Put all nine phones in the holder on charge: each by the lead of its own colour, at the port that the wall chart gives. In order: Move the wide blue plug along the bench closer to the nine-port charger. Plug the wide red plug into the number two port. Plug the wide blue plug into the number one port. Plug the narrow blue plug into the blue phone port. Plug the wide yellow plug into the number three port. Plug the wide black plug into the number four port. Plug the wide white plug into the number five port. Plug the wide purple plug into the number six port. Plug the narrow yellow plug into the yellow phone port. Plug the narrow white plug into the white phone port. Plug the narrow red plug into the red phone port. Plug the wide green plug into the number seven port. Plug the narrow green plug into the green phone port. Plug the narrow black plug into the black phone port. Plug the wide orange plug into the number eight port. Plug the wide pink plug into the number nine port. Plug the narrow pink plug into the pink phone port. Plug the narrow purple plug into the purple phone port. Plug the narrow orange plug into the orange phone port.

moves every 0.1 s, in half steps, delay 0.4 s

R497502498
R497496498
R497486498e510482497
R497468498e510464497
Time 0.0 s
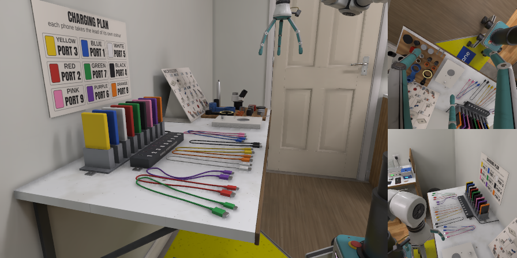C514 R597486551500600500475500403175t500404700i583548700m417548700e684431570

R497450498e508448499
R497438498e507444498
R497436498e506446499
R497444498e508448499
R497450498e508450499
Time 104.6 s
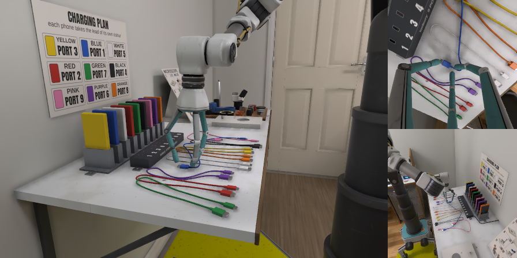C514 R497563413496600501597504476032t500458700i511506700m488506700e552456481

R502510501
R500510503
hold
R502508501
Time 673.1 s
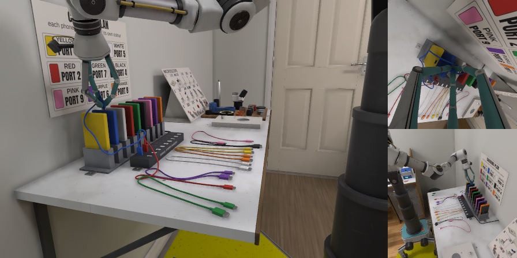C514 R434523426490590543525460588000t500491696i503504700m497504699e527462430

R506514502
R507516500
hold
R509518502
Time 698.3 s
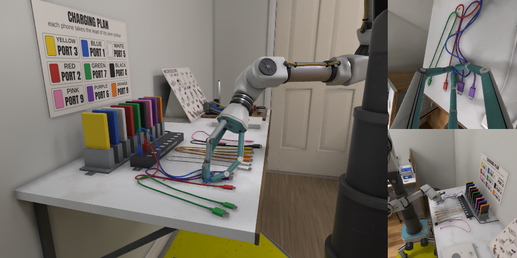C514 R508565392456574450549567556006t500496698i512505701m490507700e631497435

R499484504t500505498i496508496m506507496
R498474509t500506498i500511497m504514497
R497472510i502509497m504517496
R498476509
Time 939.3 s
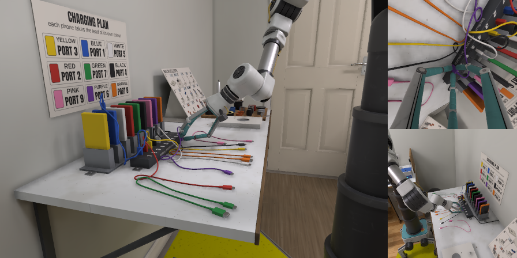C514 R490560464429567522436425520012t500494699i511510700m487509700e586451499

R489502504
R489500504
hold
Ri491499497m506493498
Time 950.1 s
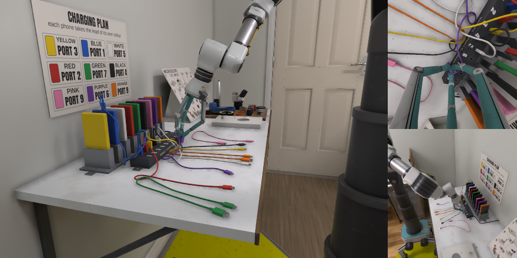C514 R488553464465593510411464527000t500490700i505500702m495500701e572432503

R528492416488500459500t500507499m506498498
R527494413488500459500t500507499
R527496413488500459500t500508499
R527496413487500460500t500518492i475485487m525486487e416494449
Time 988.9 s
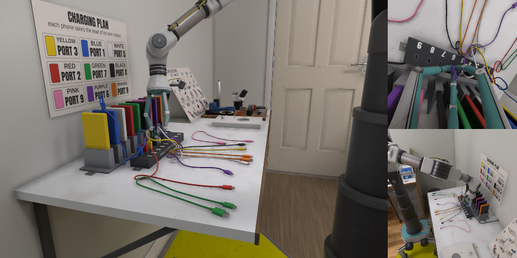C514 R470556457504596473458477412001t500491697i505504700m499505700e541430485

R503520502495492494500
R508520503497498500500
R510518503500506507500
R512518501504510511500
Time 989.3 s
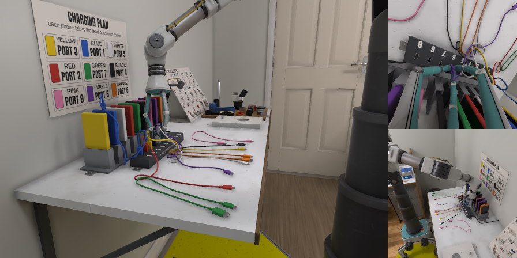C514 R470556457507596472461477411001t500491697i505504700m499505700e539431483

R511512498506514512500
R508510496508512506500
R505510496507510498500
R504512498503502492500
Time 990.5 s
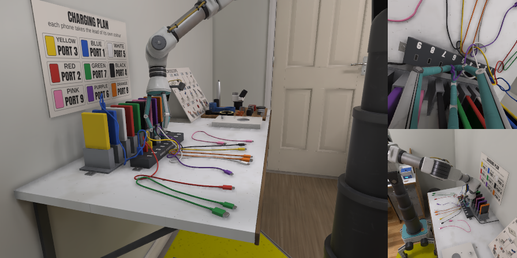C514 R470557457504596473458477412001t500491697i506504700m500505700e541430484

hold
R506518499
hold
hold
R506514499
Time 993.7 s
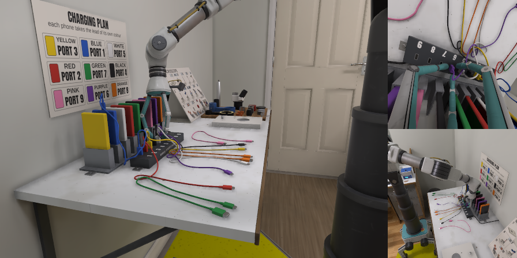C514 R470557457504596474459478412025t500482697i516509699m483511701e541430484

R504500501m504499500
hold
hold
R504502501
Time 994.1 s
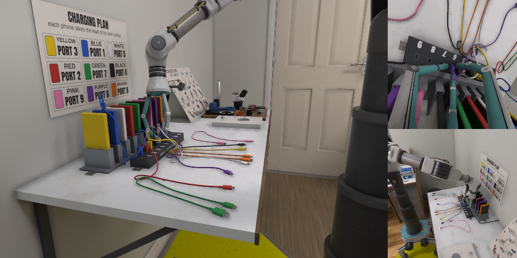C514 R470557457504596473459477412022t500482697i516509699m488510702e541430484

Rt500499501
Rt500498501
Rt500497502
R504492501
R503480500
R503468500t500499501
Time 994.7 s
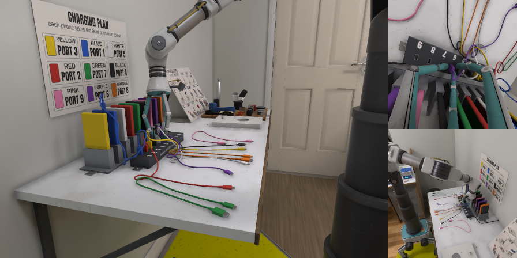C514 R470557457504596473459477412021t500480698i516509699m491509701e541431485

R503462500
R506454499e498472509
R510444500e506460515
R514434498e508458519
R520426497e519452524
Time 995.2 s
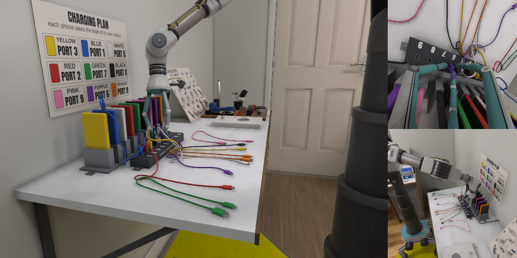C514 R470554457504596473459477412022t500478700i516509699m491509701e542428486

R520438497498500499500
R514460498
hold
hold
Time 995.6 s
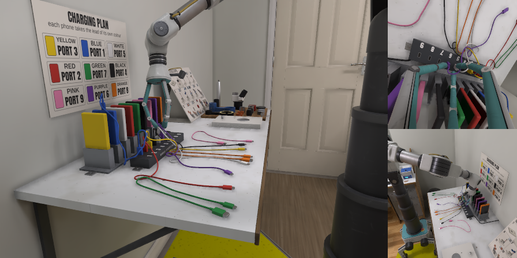C514 R472542456504596473459477412022t500478700i516509699m491509701e545420491

hold
hold
Rt500513500i498499500m496499499
Rm496499498
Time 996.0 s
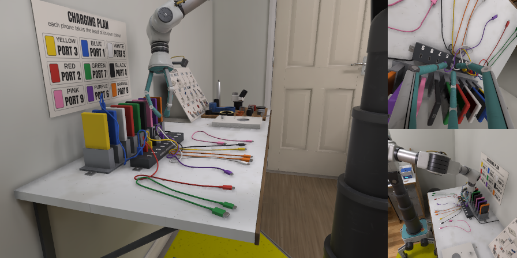C514 R473537456504596473458477412022t500478700i516509699m491509701e547416493

Rt500512499
hold
hold
hold
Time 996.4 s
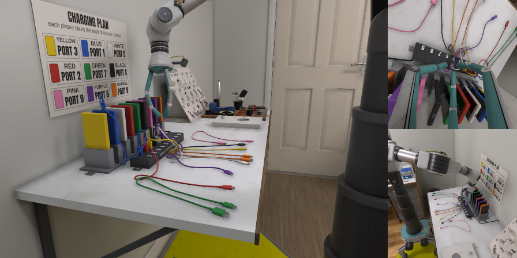C514 R473537456504596473459477412017t500486700i515508699m489508701e547416493

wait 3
R521500498508512493500
R539500494515522484500
R553498492522530477500
R557498490524532475500
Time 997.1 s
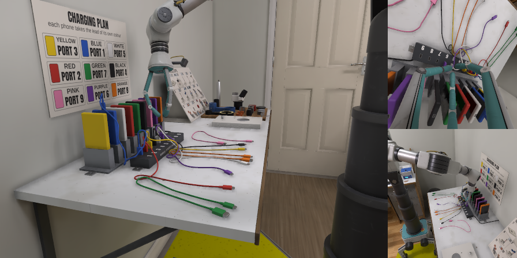C514 R473537456505596473459477412012t500493699i514508699m487508700e547416493

R559500492525532474500e474480481
R559504492524534475500e476496482
R562508494522534474500e485510486
R564510495522534474500
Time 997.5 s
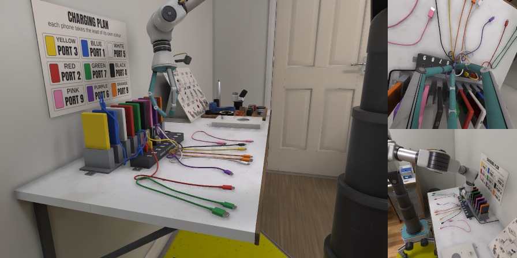C514 R482537455513598483442494419012t500493699i514508699m487508700e545413492

R566512495522532474500
R568516493525532474500e479524482
R568520493525532474500e486534485
R568522496525532474500
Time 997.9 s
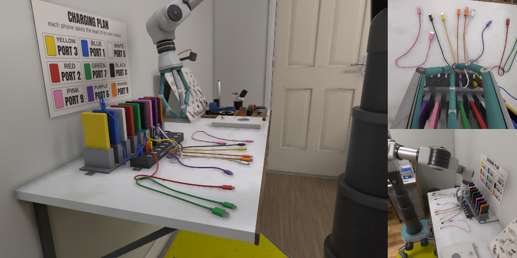C514 R492537455524597491429512431012t500493699i514508699m487508700e544412491

R570520497522532474500
R571524495522534474500
R571524495522534474500
R572528497524532475500
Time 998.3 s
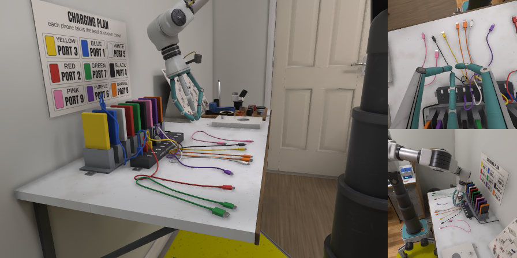C514 R504540454538592499420532449012t500493699i514508699m487508700e542416489

R575532496524532475500e495548486
R576540495524532475500e499558484
R578552493520530477500e500562483
R573562492517524480500e497556478
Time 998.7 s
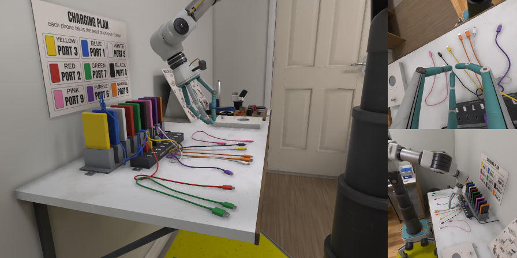C514 R516543453552585502419550471012t500493699i514508699m487508700e540420487

R569572491512518487500e495556476
R560574490509512492500
R541554496
R521528496501502498500
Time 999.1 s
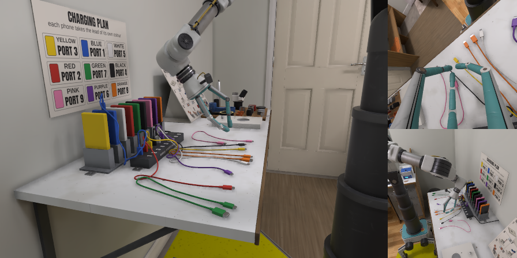C514 R531552452565576502424565494012t500493699i514508699m487508700e541429485

hold
hold
R503502502
hold
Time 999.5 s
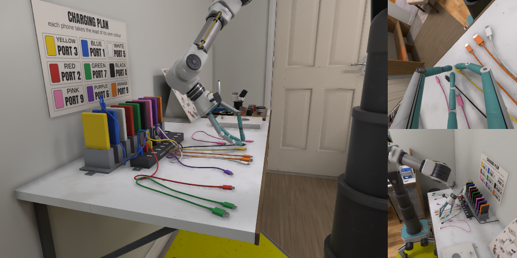C514 R538560451567574501426567499012t500493699i514508699m487508700e541436482

hold
hold
R500502503
hold
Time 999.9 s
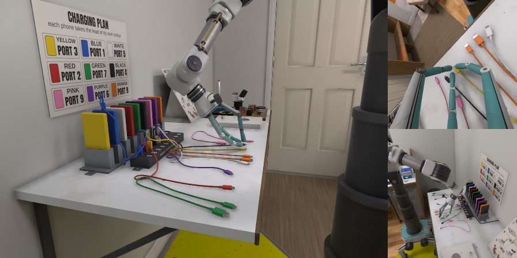C514 R538560451567574501426567499012t500493699i514508699m487508700e541436482

hold
hold
R502514501500502500500
R499524502
R499530502
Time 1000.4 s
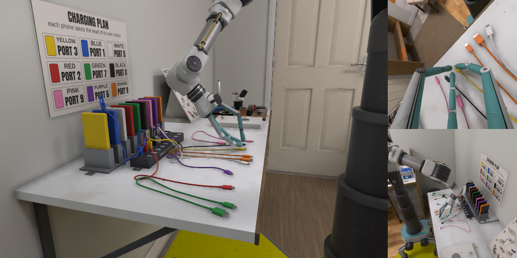C514 R538560451567574501426567499012t500493699i514508699m487508700e541436482

R499524502
R502516501
hold
hold
Ri499502501
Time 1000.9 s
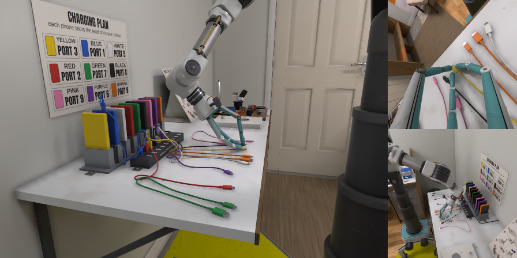C514 R537564451568574501426568499012t500493699i514508699m487508700e540440480

Ri499503501m499503501
Ri494501501m504500501
Ri493501501m506500501
Ri493501501m507500501
Ri492501500m508500500
R504504501i492501498m509501498
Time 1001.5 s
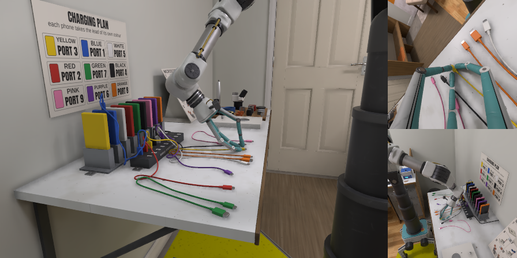C514 R537565451567574501426567499010t500493699i512506700m487507699e540440480

Ri493502497m511501497
Ri495504498m510502497
Ri496505498m509504497
Ri495505497m507505497
Ri494504497
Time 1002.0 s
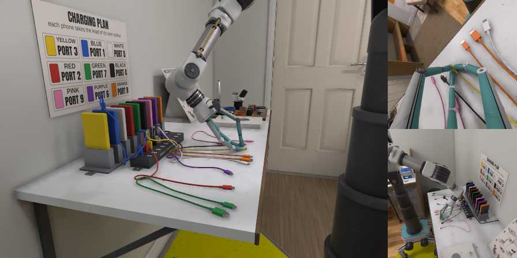C514 R537565451567574501426567499007t500493699i510505701m490505701e540440480

Ri492503498
hold
hold
R500494500
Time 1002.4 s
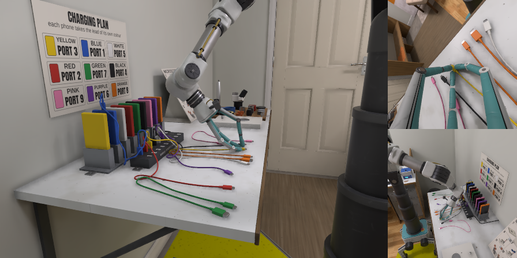C514 R537565451567574501426567499008t500493699i511507699m490507699e540440480

R499484502
R496476502
R497474500
R497482500
R500490500
R502498501500502500500
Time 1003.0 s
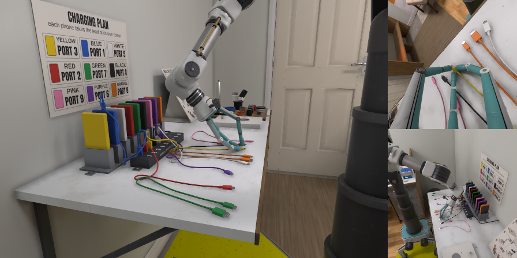C514 R537563451567574501426567499011t500493699i511510699m490511700e541439481

hold
hold
R495488506501502516500e524486528
R487474510504504531500e548466556
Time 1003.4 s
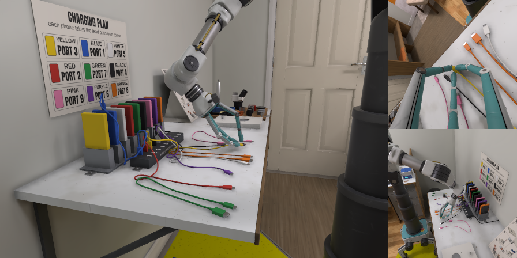C514 R536560451567574501426567499011t500493699i510510699m490511700e541437482

R482462514506506545500
R479462514507508548500
R475466514505508546500
R470470513505508546500
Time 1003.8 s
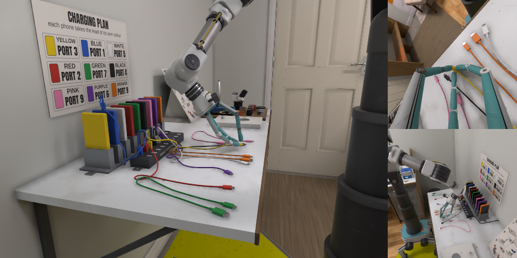C514 R534558452559581501419559502011t500493699i510510699m490511700e545435486

R468476513505508546500
R468480513505508546500e577498540
R464484515507508548500e575508533
R461488516507508548500
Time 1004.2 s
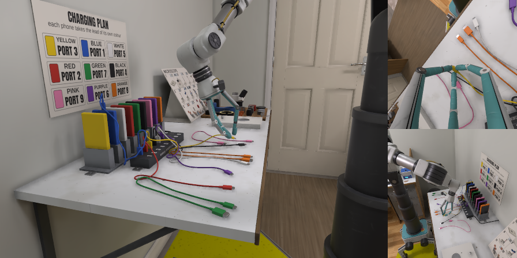C514 R528553454538593502408538507011t500493699i510510699m490511700e556426497

R458492516506506549500
R458494516506506549500
R458496516507506548500
R459500514507508548500
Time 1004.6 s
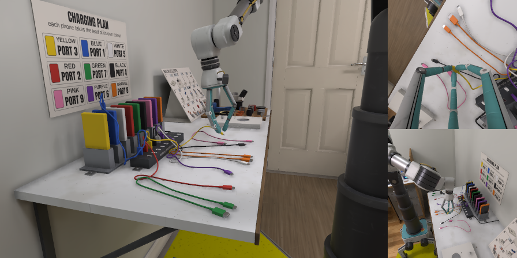C514 R519550457508600505401507513011t500493699i510510699m490511700e569426504

R460506513507508548500
R463512512506506549500
R465518514506506549500
R466522512506506549500
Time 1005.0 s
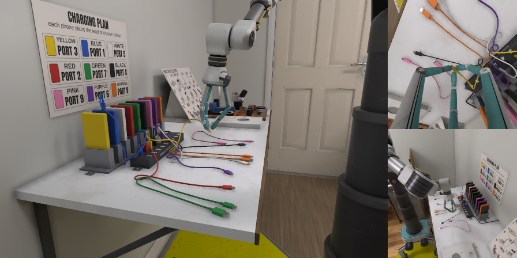C514 R511549460484598509403482517011t500493699i510510699m490511700e579429506

R467530510506506549500e521552486
R467536510507506548500e516558482
R468540509505506546500e508562476
R468542509506506542500
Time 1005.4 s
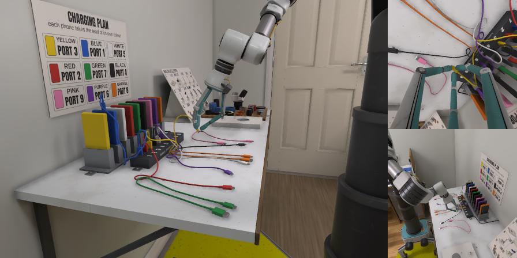C514 R502551462458590514412456520011t500493699i510510699m490511700e587436506

R473540510504504531500
R478538506
R486524505
hold
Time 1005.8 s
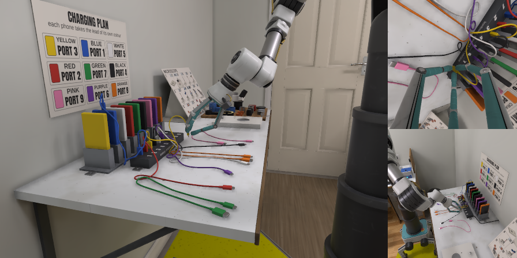C514 R495556465437575520428434521011t500493699i510510699m490511700e589446503

hold
R500502500
hold
Rt500505498i499494500m501492499
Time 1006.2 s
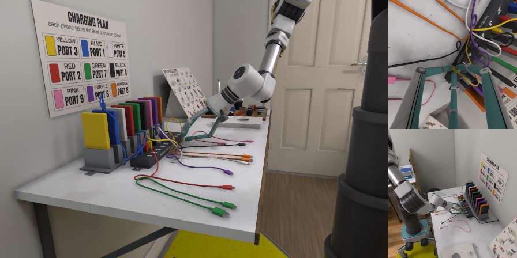C514 R491561466432570521433428521011t500493699i510510699m490511700e588451500

Ri498489500m502488499
Ri499489500m502487499
Ri496493500m504492499
Rt500501500i496500500m503500500
Ri498505499m502505500
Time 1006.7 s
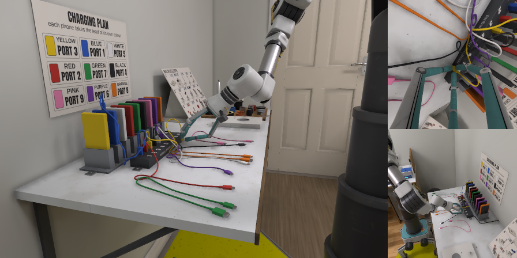C514 R491561466432570521433428521005t500497698i511504700m489504699e588451500

Ri499506499m501506500
hold
hold
hold
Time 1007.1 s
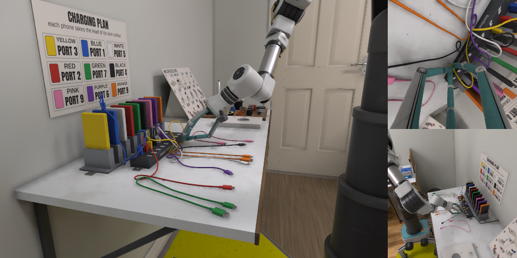C514 R491561466432570521433428521002t500498698i510501700m490501700e588451500

hold
hold
R501500498
hold
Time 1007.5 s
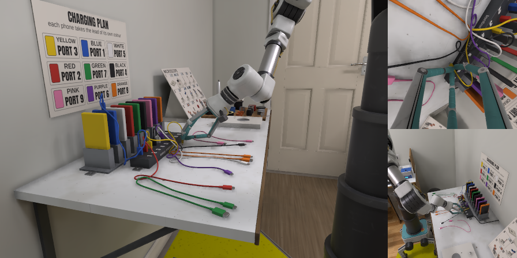C514 R491561466432570521433428520002t500499697i510505700m490505700e588451500

hold
hold
Rt500495502
hold
hold
